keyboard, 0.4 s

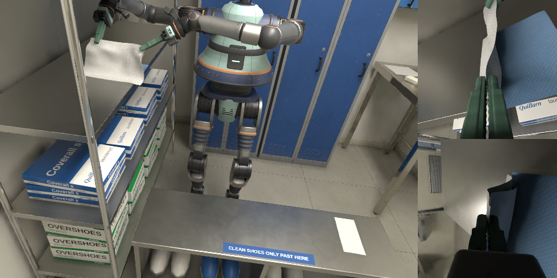R -413 375 1151, -8 62 -78, 6 78 62, 2. L -224 372 1110, -85 51 -13, 9 38 92, 2. Camera 1541, 5 58 82, 100 -9 0

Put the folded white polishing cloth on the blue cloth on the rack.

R> d2 f10 w15 i3 x2 L> d3 f11 w27 i4 e5 j1 x2
